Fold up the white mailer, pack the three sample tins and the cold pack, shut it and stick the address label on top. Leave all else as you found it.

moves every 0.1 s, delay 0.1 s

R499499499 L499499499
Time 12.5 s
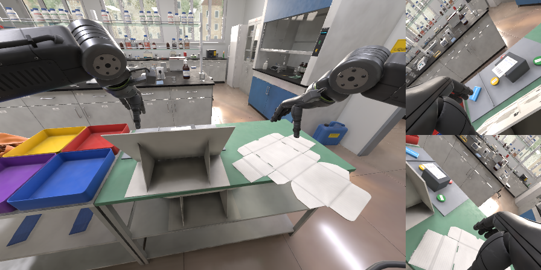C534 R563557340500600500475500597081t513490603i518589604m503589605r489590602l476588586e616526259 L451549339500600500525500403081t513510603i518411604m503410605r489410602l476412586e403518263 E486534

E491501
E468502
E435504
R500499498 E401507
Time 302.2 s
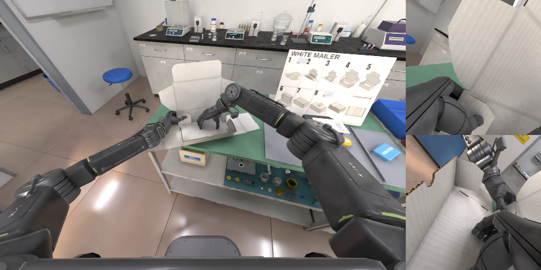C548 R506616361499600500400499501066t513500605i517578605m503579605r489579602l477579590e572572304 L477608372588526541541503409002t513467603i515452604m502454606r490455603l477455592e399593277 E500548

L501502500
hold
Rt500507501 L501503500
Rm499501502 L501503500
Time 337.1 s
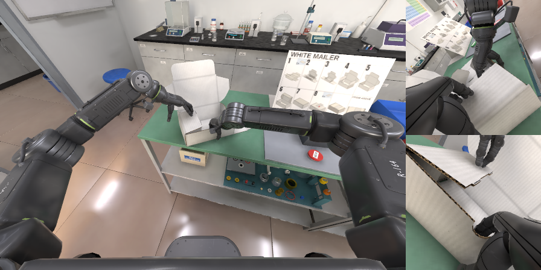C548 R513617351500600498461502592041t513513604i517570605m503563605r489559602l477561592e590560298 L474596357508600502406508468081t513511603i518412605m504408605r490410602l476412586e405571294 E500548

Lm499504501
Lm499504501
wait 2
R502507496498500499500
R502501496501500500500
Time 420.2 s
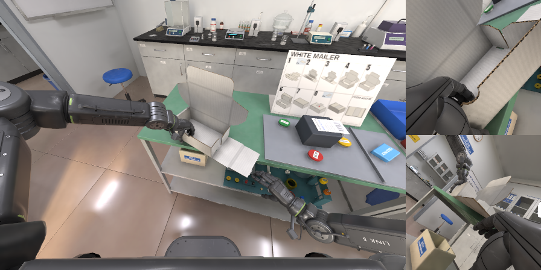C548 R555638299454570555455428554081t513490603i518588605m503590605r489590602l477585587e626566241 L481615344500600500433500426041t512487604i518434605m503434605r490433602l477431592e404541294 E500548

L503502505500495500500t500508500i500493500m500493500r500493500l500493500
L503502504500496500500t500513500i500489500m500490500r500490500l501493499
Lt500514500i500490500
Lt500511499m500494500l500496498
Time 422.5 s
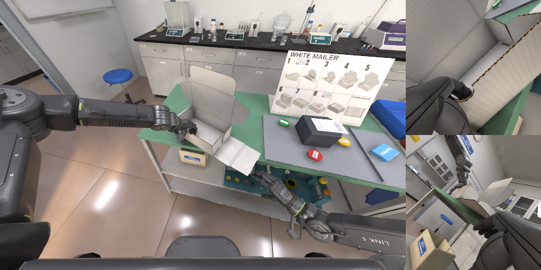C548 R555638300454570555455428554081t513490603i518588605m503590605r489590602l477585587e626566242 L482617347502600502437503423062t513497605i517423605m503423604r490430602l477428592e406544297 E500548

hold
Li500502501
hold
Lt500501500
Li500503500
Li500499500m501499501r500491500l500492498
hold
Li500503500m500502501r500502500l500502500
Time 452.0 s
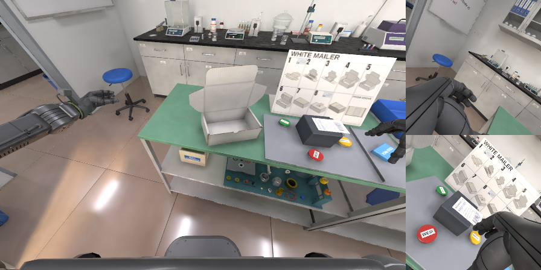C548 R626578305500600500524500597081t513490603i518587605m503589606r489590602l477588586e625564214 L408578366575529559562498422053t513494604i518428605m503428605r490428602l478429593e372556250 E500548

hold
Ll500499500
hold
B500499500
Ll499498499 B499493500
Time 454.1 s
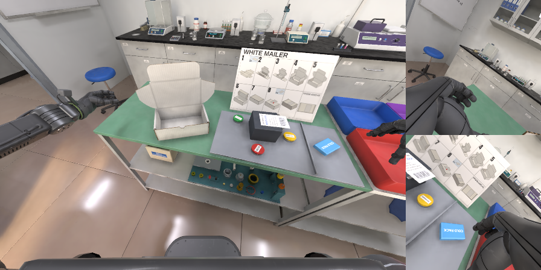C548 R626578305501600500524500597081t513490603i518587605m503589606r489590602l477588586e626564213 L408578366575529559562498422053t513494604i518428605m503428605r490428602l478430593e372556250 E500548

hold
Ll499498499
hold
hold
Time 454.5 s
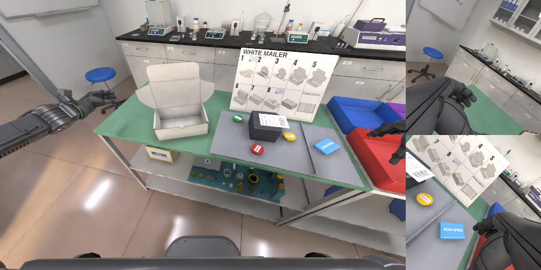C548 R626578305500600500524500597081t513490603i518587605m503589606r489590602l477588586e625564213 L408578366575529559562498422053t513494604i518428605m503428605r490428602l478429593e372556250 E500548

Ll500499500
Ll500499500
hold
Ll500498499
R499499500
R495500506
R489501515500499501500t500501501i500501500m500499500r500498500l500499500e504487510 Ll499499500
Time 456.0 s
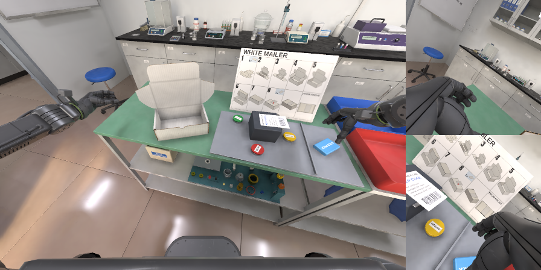C548 R608586329495600501518500598079t513494605i518585606m503585605r489586602l477584588e628555232 L408578366575529559562498422053t513494604i518428605m503428605r490428602l478430593e372556250 E500548

R471532537t500501500i500499500 Ll499498499
R473535534502498503500t500508501i500498500m500497500l500499500 Ll499498499
R477534527t500495499i500502499m500499500r500499500
R483529521501499502500t500502500i500499500m500499500 Ll500499500
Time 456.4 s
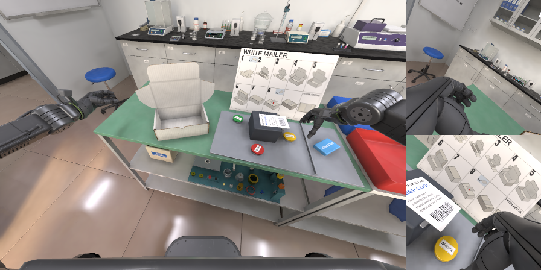C548 R598598342491600502516500599068t513502606i518582606m503583605r489584602l477583588e627552248 L408578366575530559562498422053t513494604i518428605m503428605r490428602l478430593e372556250 E500548

R490519512t500494499i500501500l500499501
Rt500496499i500501500
Ll499498499
Rl500501500 Ll499498499
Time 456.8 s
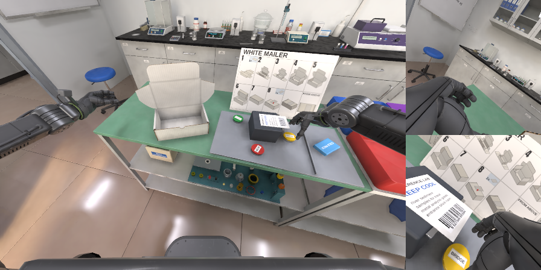C548 R595603345490599502515500599074t513496605i518583606m503583605r489584602l477582589e626552252 L408578366575529559562498422053t513494604i518428605m503428605r490428602l478429593e372556250 E500548

hold
Ll500499500
hold
hold
R501499499 Ll499498499
Ll499498499
hold
Ll500499500
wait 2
R500503499 Ll499498499
R500507499t500501500i500499500m500499500r500499500l500501500
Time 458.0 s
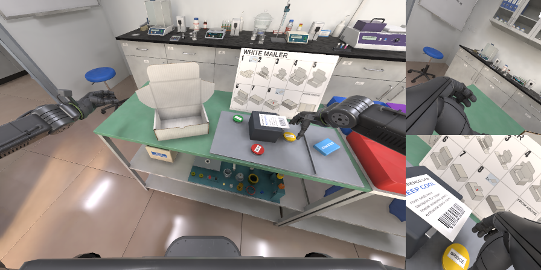C548 R595603345490599502516499599075t513496605i518583606m503583605r489584602l477582589e626552252 L408578366575529559562498422053t513494604i518428605m503428605r490428602l478429593e372556250 E500548

R501513499t500505501
R501518500t500501500m500499500r500498500l500499500 Ll500499500
R501522500t500503500l500499500 Ll500499500
R500522500t500508501i500497501m500498500
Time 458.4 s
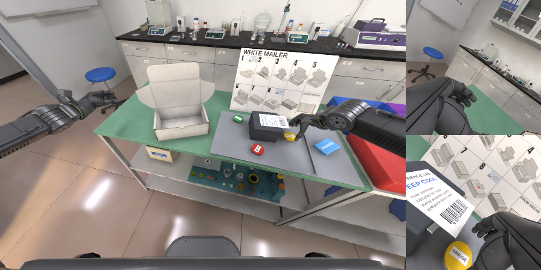C548 R596608346490599502516499599071t513498605i518582606m503582605r489582602l477582589e625553252 L408578366575529559562498422053t513494604i518428605m503428605r490428602l478430593e372556250 E500548

R500519499501500500500t499500500i500501500m500499500 Ll500498499
R500514499t500505500i500497500m500498500
R500508499t500495499i500501499m500500499
R500504499t501500500i500501500m500499500 Ll499499500
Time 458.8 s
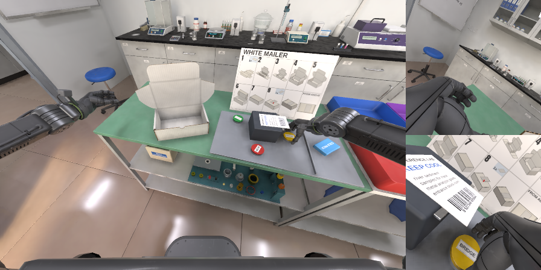C548 R596614346490599503516499599065t512503605i518580606m503580605r489582602l477582589e625555253 L408578366575529559562498422053t513494604i518428605m503428605r490428602l478430593e372556250 E500548

Rt500495499i500501499m500501500l500498501 Ll499499500
Rt500501499i500498499m500497500r500497500l500491503
Rt500503499i500497499m500495500r500494500l500487503 Ll500498499
Rt500505500i500495500m500495500 Ll500498499
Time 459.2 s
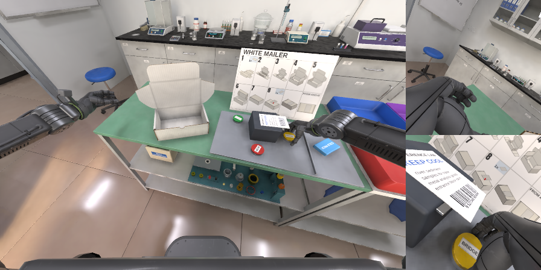C548 R596615346490599503516499599068t513500604i518580605m503580605r489581602l477579590e625555253 L408578366575529559562498422053t513494604i518428605m503428605r490428602l478430593e372556250 E500548

Rt500506500i500493500m500495500r500494500l500493500 Ll499496499
Rt500506500i500493500m500495500r500495500l500495500
Rt500506500i500494500m500495500r500495500l500495500
Rt500505500i500494500m500495500r500495500l500494500
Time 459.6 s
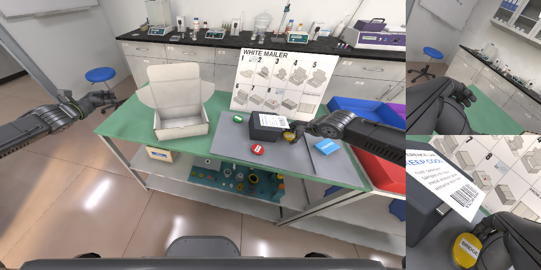C548 R596615346490599503516499599052t513507604i518572605m503572605r489573602l477566592e625555253 L408578366575529559562498422053t513494604i518428605m503428605r490428602l477426592e372556250 E500548

Rt500505500i500494500m500495500r500495500l500495500
Rt500500501i500499500m500495500r500495500l500495500
Rm500495500r500495500l500495500
Rt500501500m500501500r500496500l500498500
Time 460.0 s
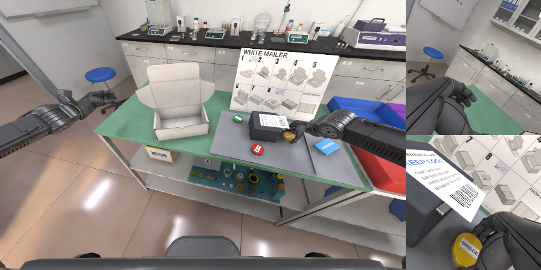C548 R596615346490599503516499599047t513508605i518569605m503567605r489567602l477559592e625555253 L408578366575529559562498422053t513494604i518428605m503428605r490428602l477426592e372556250 E500548

R500499499t500509499i500496500m500500499r500497500l500506500
Rt501516498i500492500m500498500
Rt501519497i500490499m500495499
Ri499489499
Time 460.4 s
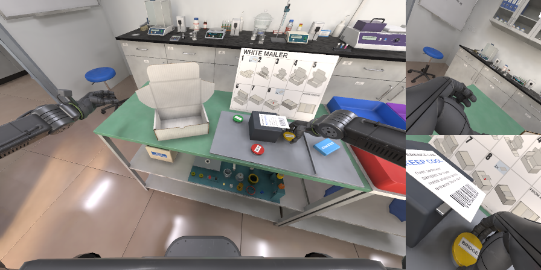C548 R596615346490599503516499599044t513512604i518569605m503567605r489563602l477563592e625555253 L408578366575529559562498422053t513494604i518428605m503428605r490428602l477426592e372556250 E500548

R502494498t501518497i499487499m500492499r500498500l500499500
R505486497
R506472493
R504459487i500487498
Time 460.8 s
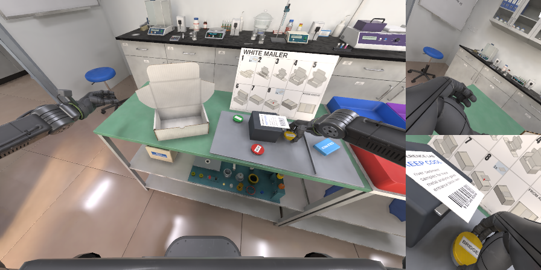C548 R597612345490599503516499599043t512512604i518569606m503566605r490561602l477563592e626554251 L408578366575529559562498422053t513494604i518428605m503428605r490428602l477426592e372556249 E500548

R500450482500499500500
R495446479500498500500
R486450478500497500500
R474457480499495500500
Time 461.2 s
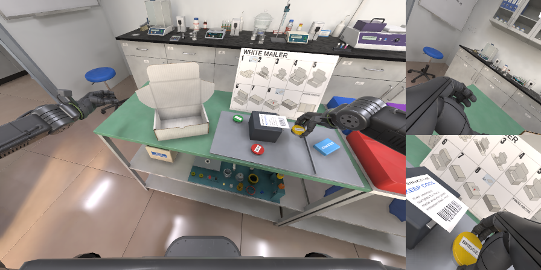C548 R596596340490599503515498599042t512512604i518568605m503566605r490561602l477563592e627552245 L408578366575529559562498422053t513494604i518428605m503428605r490428602l477426592e372556250 E500548

R462467485499494500500
R451476492499494500500
R444484496500495500500
R440489500500495500500
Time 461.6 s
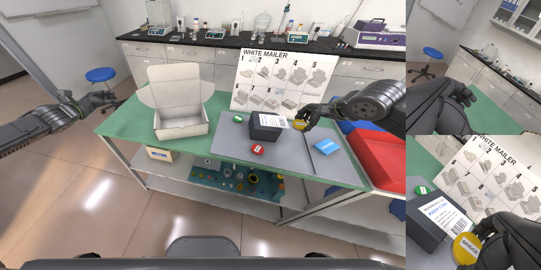C548 R584586336490599502509499600042t512512604i518568605m503565605r490561602l477563592e626550249 L408578366575529559562498422053t513494604i518428605m503428605r490428602l477426592e372556250 E500548

R440493501500495501500e488488537
R440495502500495501500
R441496501500495501500
R441497501500495500500
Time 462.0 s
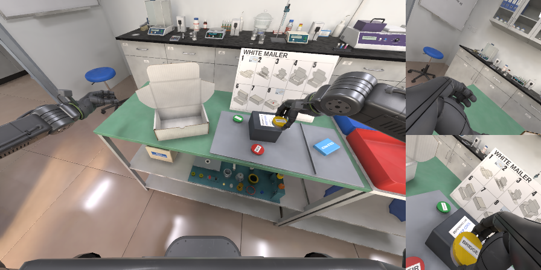C548 R566584336490599502504499600042t512512604i518568605m503565605r490561602l477563592e623548258 L408578366575529559562498422053t513494604i518428605m503428605r490428602l477426592e372556250 E500548

R441497502500495500500e476488543
R441498504500495500500
R441499506500495501500
R442501508500495501500
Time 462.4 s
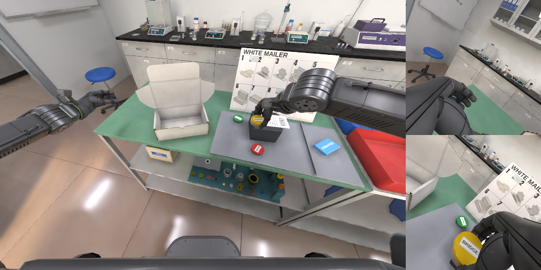C548 R544583337490600501498499600042t512512604i518568605m503565605r490561602l477563592e613543276 L408578366575529559562498422053t513494604i518428605m503428605r490428602l477426592e372556250 E500548

R443502511500494501500e463492541
R444502514501494501500e459487538
R444501516501495501500e455483536
R443502518501495500500
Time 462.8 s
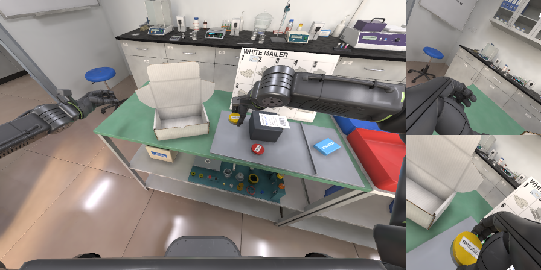C548 R527583341490599500492499600042t512512604i518568605m503565605r490561602l477563592e604540286 L408578366575529559562498422053t513494604i518428605m503428605r490428602l477426592e372556249 E500548

R443502518501495500500
R443503517e449497529
R443503517501497501500
R443503517500497501500
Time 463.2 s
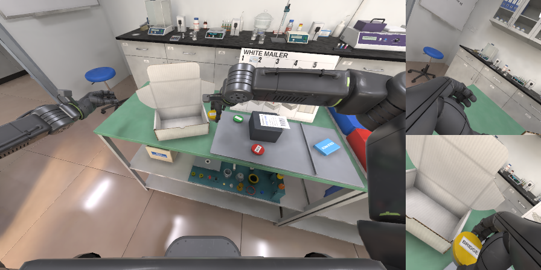C548 R508585347490600499487499599042t512512604i518568605m503565605r490561602l477563592e587537297 L408578366575529559562498422053t513494604i518428605m503428605r490428602l477426592e372556249 E500548

R443503518
R443503519501498501500e443504517
R444504519501498501500
R445505518
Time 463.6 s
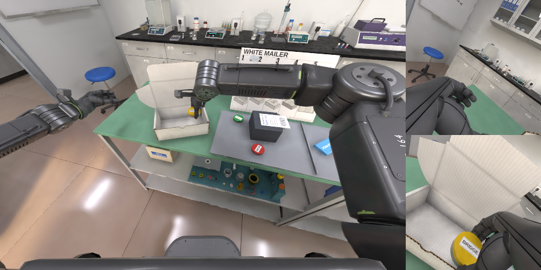C548 R489586353490599498484500599042t512512604i518568605m503565605r490561602l477563592e569538304 L408578366575529559562498422053t513494604i518428605m503428605r490428602l477426592e372556249 E500548

R445508517
R445510517502499501500t502518497i498488499m501495499
R449518514e442525500
R457529511e450535498
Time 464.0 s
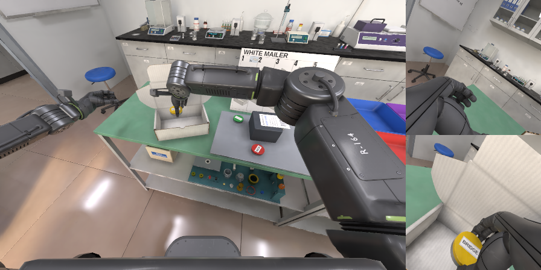C548 R467589360490599498482500598042t513512604i518568605m503565605r490561602l477563592e544543307 L408578365575529559562498422053t513494604i518428605m503428605r490428602l477426592e372556249 E500548

R470542507501500500500
R484551504e477542496
R495551502e488542497
R501544501
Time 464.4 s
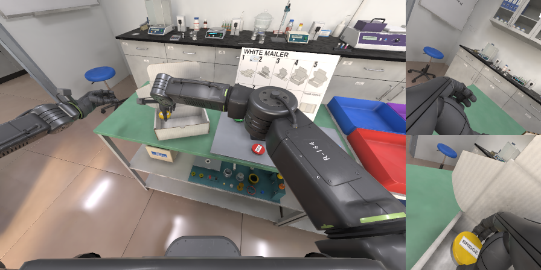C548 R457602362490599498482500598042t513512604i517568606m503565605r490561602l477563592e535556306 L408578365575529559562498422053t513494604i518428605m503428605r490428602l477426592e372556249 E500548

R502532500
R502517499
hold
hold
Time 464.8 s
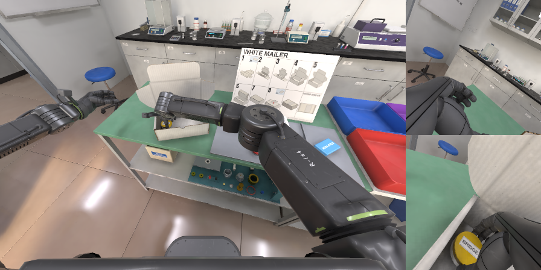C548 R457613362490599499482499598042t513512604i517568606m503565605r490561602l477563592e534562305 L408578365575529559562498422053t513494604i518428605m503428605r490428602l477426592e372556249 E500548

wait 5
R502499499
hold
hold
Rt500518497
hold
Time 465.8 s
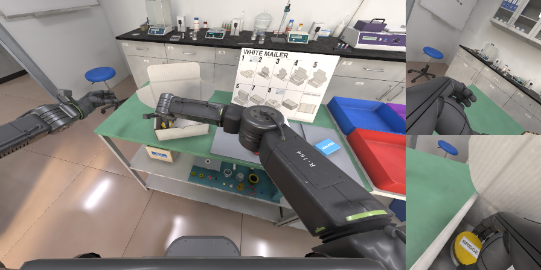C548 R457613362490599499482499598042t513512604i517568606m503565605r490561602l477563592e535562305 L408578365575529559562498422053t513494604i518428605m503428605r490428602l477426592e372556249 E500548

hold
hold
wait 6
R501500499
R502502499
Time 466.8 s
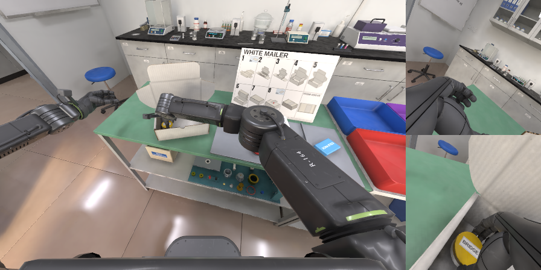C548 R457613362490599499482499598042t512512604i517568606m503565605r490561602l477563592e535562305 L408578365575529559562498422053t513494604i518428605m503428605r490428602l477426592e372556249 E500548

R502503499
R502504499
R501504499
R501505498
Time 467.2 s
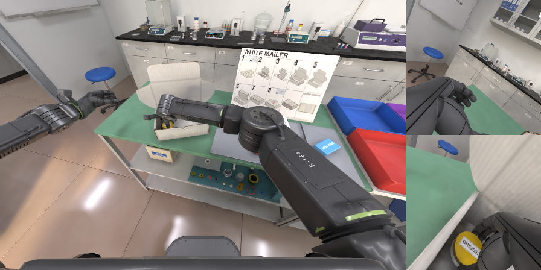C548 R458615362490599499482499598042t512512604i517568606m503565605r490561602l477563592e535563305 L408578365575529559562498422053t513494604i518428605m503428605r490428602l477426592e372556249 E500548

R501505498
R501504498
R501503499
R501499499
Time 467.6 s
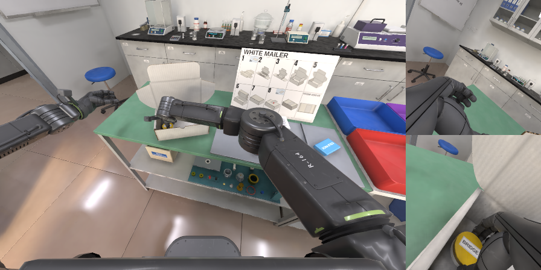C548 R458616362490599499482499598042t512512604i517568606m503565605r490561602l477563592e535564305 L408578366575529559562498422053t513494604i518428605m503428605r490428602l477426592e372556249 E500548

hold
hold
hold
hold
hold
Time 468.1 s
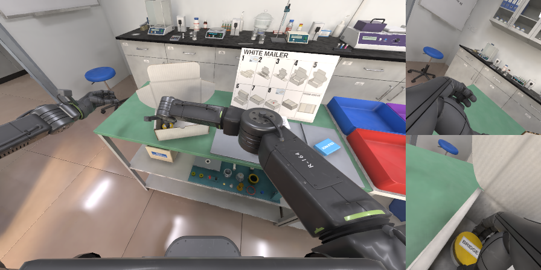C548 R458616362490599499482499598042t512512604i517568606m503565605r490561602l477563592e535564305 L408578366575529559562498422053t513494604i518428605m503428605r490428602l477426592e372556249 E500548

Rt501516498i500489499
Rt500507499i500495499m500498499
Rt500499500i499500500m500501500
Ri499501500r500501500l500501500
Rt500499500i500502500m500502500r500502500l500502500
